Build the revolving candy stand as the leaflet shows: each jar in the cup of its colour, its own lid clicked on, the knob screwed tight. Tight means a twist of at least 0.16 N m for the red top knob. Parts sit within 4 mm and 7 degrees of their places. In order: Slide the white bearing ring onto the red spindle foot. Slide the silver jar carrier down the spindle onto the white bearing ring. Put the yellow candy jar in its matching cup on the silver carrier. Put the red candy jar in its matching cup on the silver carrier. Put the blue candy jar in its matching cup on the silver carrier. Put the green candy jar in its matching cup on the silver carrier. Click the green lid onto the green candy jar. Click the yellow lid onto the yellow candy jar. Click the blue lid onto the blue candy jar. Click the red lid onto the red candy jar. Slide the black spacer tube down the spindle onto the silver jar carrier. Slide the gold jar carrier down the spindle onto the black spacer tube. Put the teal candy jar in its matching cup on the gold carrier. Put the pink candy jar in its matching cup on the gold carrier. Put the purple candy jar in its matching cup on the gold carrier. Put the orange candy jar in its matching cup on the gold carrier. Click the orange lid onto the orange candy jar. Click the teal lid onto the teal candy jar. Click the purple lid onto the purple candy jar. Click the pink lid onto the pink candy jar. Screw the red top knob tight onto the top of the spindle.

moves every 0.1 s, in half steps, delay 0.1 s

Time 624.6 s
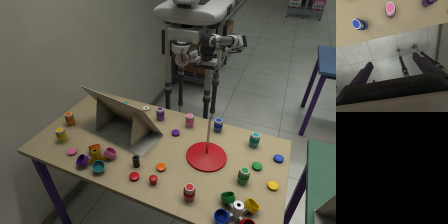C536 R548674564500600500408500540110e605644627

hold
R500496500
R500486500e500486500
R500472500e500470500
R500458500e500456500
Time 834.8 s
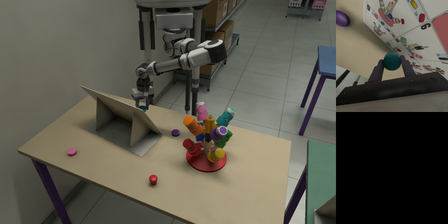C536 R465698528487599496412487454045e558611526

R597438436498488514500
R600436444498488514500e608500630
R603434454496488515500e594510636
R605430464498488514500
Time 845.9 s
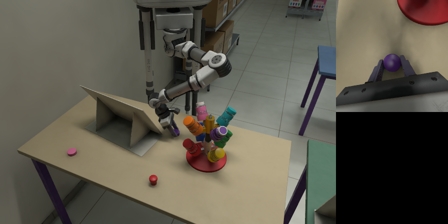C536 R507726514546588493485500401045e558628522

R503404488511510505500e528434531
R507386477513516509500e536422546
R512380468515520510500e539422556
R517380460518520512500e537428560
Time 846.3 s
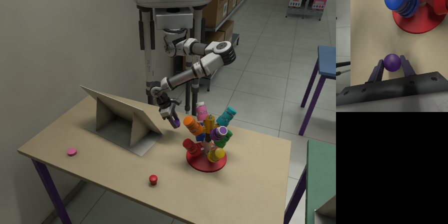C536 R508704510541591496475507403045e565614531

R521382451519522512500e531442555
R524386443518524512500e524456548
R525390437518526514500
R530392432518526514500
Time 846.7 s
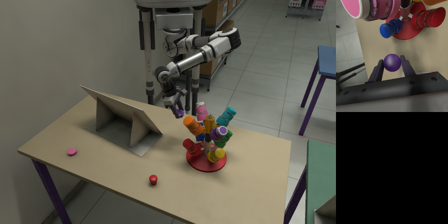C536 R512684501534594501461515409045e569605539

R536392429518526514500
R542398429516526514500
R550404428514526516500
R558412427514526516500
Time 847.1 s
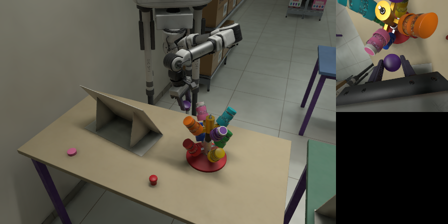C536 R520660485523597508441520422045e571601544

R568424426514526516500
R575446419512526515500
R582476412510524515500
R585504403510522515500
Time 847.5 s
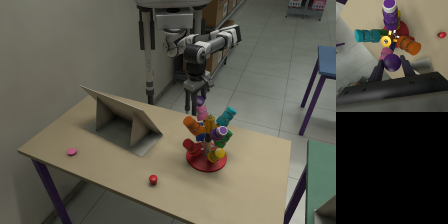C536 R534648469513598513426519436045e569603540

R585524398510522513500
R577540398507518511500
R567550404503512506500
R552550426
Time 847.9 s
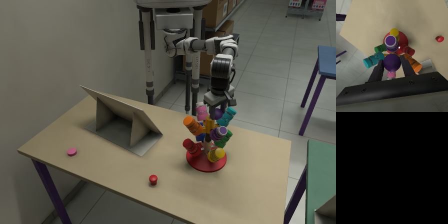C536 R549654449506598518417515446045e559612527

R531542458
R514532482
R507524493
R504516498
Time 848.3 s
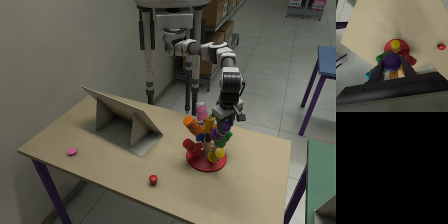C536 R553661443507598517417515447045e555615523

hold
R502502500
hold
hold
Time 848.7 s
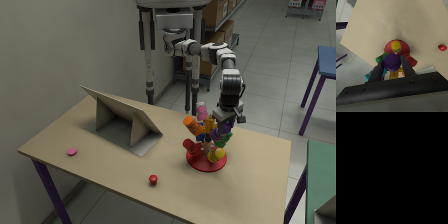C536 R554662443507598517417515447045e555616522

hold
R498504500
R498508502
R498510504
R499510506
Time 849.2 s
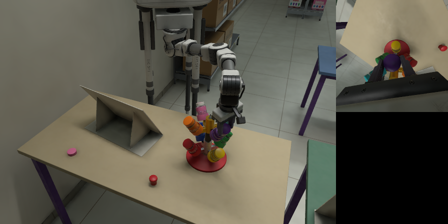C536 R554663443507598517417516447045e555616523

R497510506
R499510506
R499510506
R499510508
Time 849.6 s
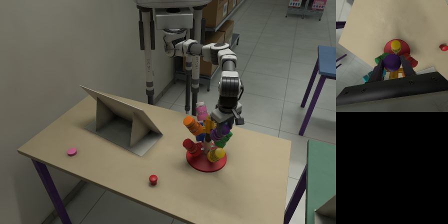C536 R553665445507598517417515447045e558617524

R497510508
R497510506
R499510506
R499508506
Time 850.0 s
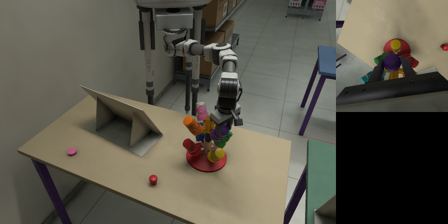C536 R553667446507598517417515447045e560618525

hold
R500506504
hold
hold
R500500500500500500500
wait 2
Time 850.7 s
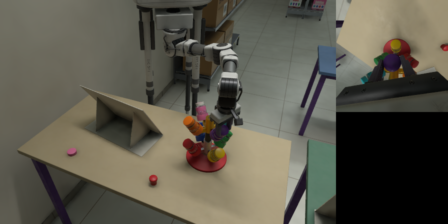C536 R553667446507598517417515446045e560618526

hold
R500500500500500500515
hold
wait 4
R500498500
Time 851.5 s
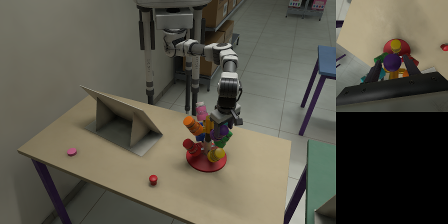C536 R553667446507598517417515446060e560618526

R503486492
R506470479502500500500
R495450470500488498500
R476438471498472498508
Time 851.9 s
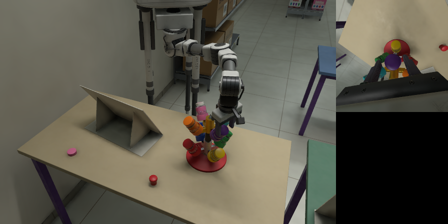C536 R553663444507598517417515446060e558617524

R440438483496456496500
R403448497493444495500
R378464510493438495500
R377476516495434495500
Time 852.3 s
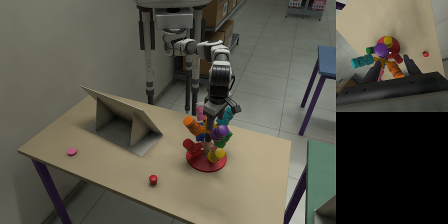C536 R536651442504599515444515418068e549611520

R380490520496432496500
R381498520496432496500
R383506520498432496500
R385514519498432498500
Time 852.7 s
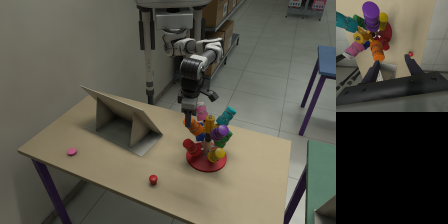C536 R515650445501599513483513402068e548609520

R389522519498432498500
R395528518498432498500
R397532518498432498500
R398534520500432500500
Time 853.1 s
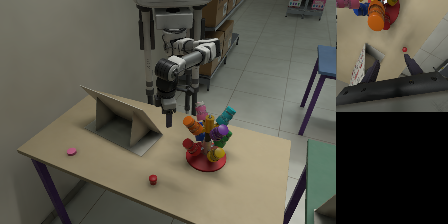C536 R490655450497599511535511407068e543609518

R399536518500432500500
R403540515500432500500
R403546515500434500500
R405548515502434500500
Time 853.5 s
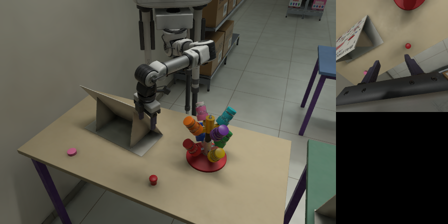C536 R473662453493599509570511429068e538610515

R407548517502432502500
R410548519502432502500
R410546519504432502500
R406544519504432502500
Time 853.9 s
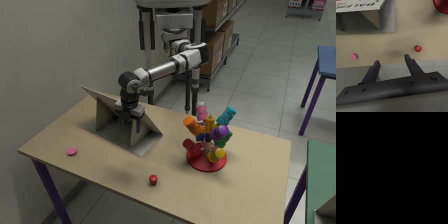C536 R454672457489599506594512469068e530612512

R404542519504432502500
R404542521504434502500
R404540521506434503500
R402536521506432503500e435504492
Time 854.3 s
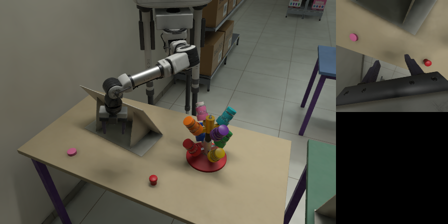C536 R434681461486599504598513516068e519613509

R400536522506432503500e429502494
R400534524506432503500
R398538526509434505500
R399538528509434505500
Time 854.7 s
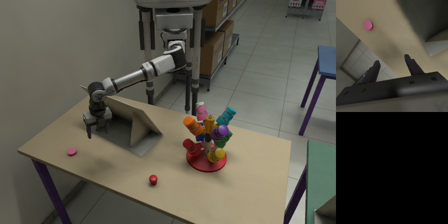C536 R414688466483598502579513560068e504615508

R395542528509434505500
R393546531509432505500
R395552532511434507500
R399558534511434507500
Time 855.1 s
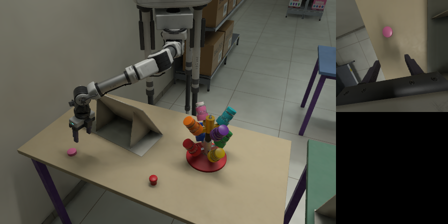C536 R393697473479598499543510590068e487619509

R407572529511436507500
R414582524511438507500
R443576515509450505500
R471556507507464505500
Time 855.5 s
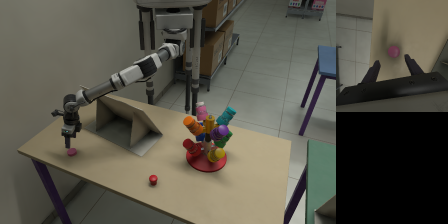C536 R374712479476597498500503600068e470628513

R492534501502482504500
R498520500
R498510500500500500500
hold
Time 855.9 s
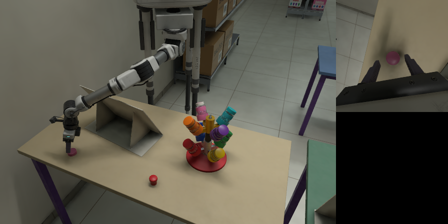C536 R372719479474597497489500599068e466633514

hold
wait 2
R500520500
R500538500
R502546502
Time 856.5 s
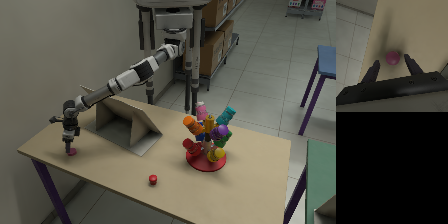C536 R372721479474597497489500599068e465636515

R502538500
R502526500
R500518500
hold
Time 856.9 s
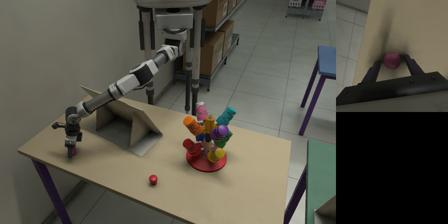C536 R372728480475597497489500599068e464639515

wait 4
R500500500500500500460
R500500500500500500460
R500500500500500500460
hold
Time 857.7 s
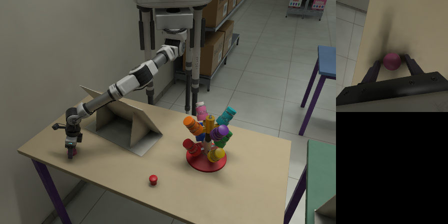C536 R372729479474597497489500599068e464639515

hold
R500500500500500500460
R500500500500500500460
R500500500500500500490
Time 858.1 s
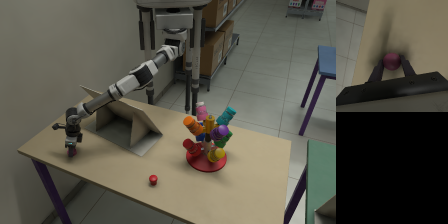C536 R372729479474597497489500599045e464639515

R500490500500500500490
R500474500500500500490
R511458495498502498500
R530452484496506498500
R557444471494512497500
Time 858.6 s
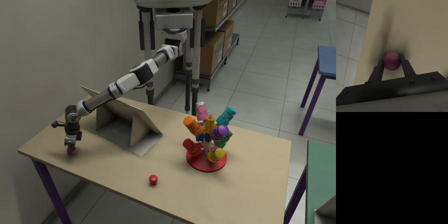C536 R373724479475597496489501599045e466636515

R580434460491516493500
R596428457489520491500
R604430456489522491500
R610432457489524489500
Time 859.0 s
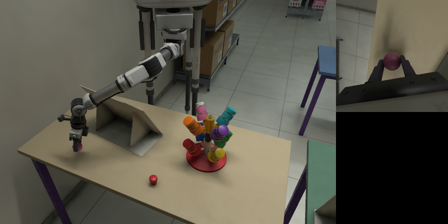C536 R387712472478597492500508600045e479624510

R614434459488524487500
R614434463488526487500
R615434466488526487500
R615432468488526487500
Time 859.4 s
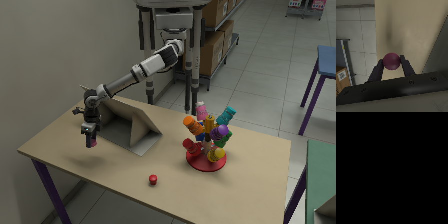C536 R410698463483598487518516597045e497612509

R615430470488526487500e596468513
R614430477488528485500e606496512
R613430487488528485500e610510513
R613430501490526485500e609510522
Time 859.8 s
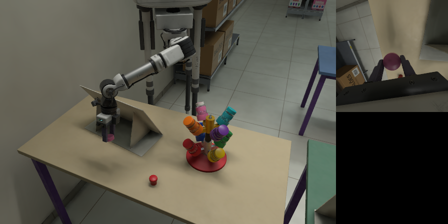C536 R433684457489598481537522590045e517605511

R615430517490526485500e610508529
R615438533490526485500e608496542
R614450547490526485500e606500550
R612460559492524483500e603496558
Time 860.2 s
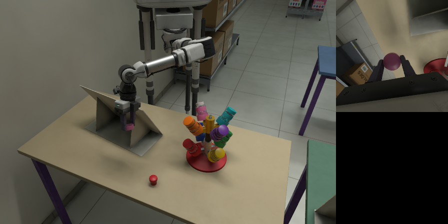C536 R457670460494597475556524579045e539606517

R610470566494524483500e600506563
R611476568494524485500e601514571
R615484569494522485500e600514583
R617488569494522485500
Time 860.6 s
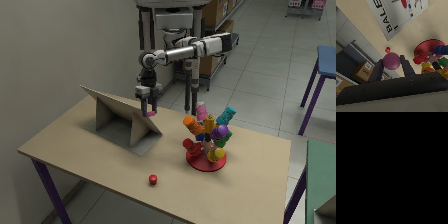C536 R480663472500595469571521567045e561607530

R619492569496520484500
R617494567497516488500
R616496565499510492500
R616498561
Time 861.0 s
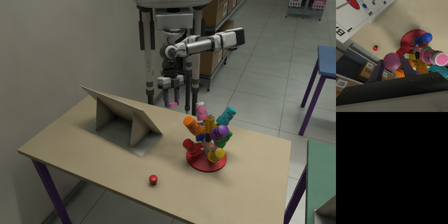C536 R507660487505593464582516554045e583608558

R613504557502502500500
R594508545
R566510529
R540508513
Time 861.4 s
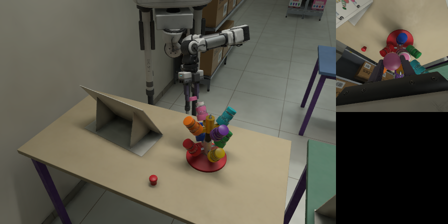C536 R528661497505593464583516553045e592614580

R523506507
R515504504
hold
hold
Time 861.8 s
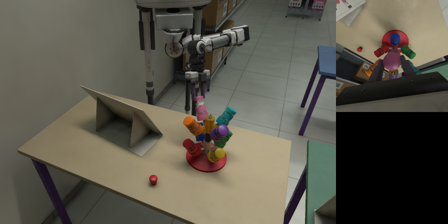C536 R533662499505593465583515553045e593615583

hold
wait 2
R500502498
R500506496
R502510496
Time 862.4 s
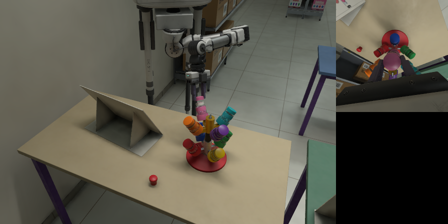C536 R533662498505593465583515553045e593615583

R502512496
R502510496
R501508494
R503508492
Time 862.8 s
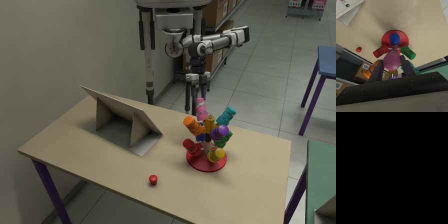C536 R533664498505593465583515553045e593616582

R503508494
R503510494
R504510496
R503510494
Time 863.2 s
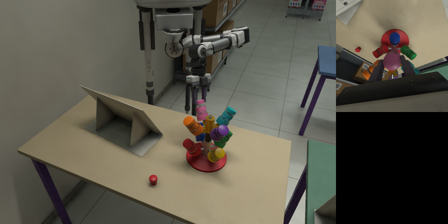C536 R533666496505593465583515553045e593617581

R503508494
hold
hold
hold
